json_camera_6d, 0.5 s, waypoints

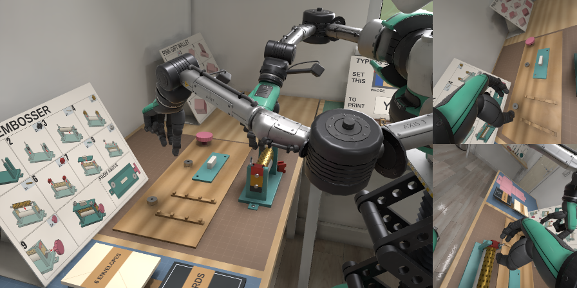R 112 -6 956, -2 91 41, -50 34 -80, 33, tips 15 23 124, 24 70 125, 6 71 125, -10 40 66, -22 39 59. L -101 2 898, -1 91 42, 41 39 -83, 40, tips 15 -19 124, 23 -74 125, 6 -74 125, -10 -40 66, -21 -39 60. Base. Camera 1295, 1 -91 -42
{"right": {"position": [0.112, -0.006, 0.956], "rotation": [0.867, 0.219, -0.447, -0.498, 0.341, -0.797], "gripper": 0.033, "thumb": [0.015, 0.023, 0.124], "index": [0.024, 0.070, 0.125], "middle": [0.006, 0.071, 0.125], "ring": [-0.010, 0.040, 0.066], "little": [-0.022, 0.039, 0.059]}, "left": {"position": [-0.101, 0.002, 0.898], "rotation": [0.912, -0.162, 0.376, 0.409, 0.388, -0.826], "gripper": 0.040, "thumb": [0.015, -0.019, 0.124], "index": [0.023, -0.074, 0.125], "middle": [0.006, -0.074, 0.125], "ring": [-0.010, -0.040, 0.066], "little": [-0.021, -0.039, 0.060]}, "base": [0.000, 0.000, 0.000]}

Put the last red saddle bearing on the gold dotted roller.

{"right": {"position": [0.137, -0.024, 0.996], "rotation": [0.303, 0.392, -0.869, -0.953, 0.112, -0.282], "gripper": 0.034, "thumb": [0.015, 0.022, 0.124], "index": [0.024, 0.070, 0.125], "middle": [0.006, 0.071, 0.125], "ring": [-0.010, 0.041, 0.065], "little": [-0.021, 0.039, 0.059]}, "left": {"position": [-0.102, 0.002, 0.898], "rotation": [0.912, -0.161, 0.377, 0.409, 0.387, -0.826], "gripper": 0.040, "thumb": [0.015, -0.020, 0.124], "index": [0.023, -0.074, 0.125], "middle": [0.006, -0.074, 0.125], "ring": [-0.010, -0.040, 0.065], "little": [-0.021, -0.039, 0.060]}, "base": [0.000, 0.000, 0.000]}
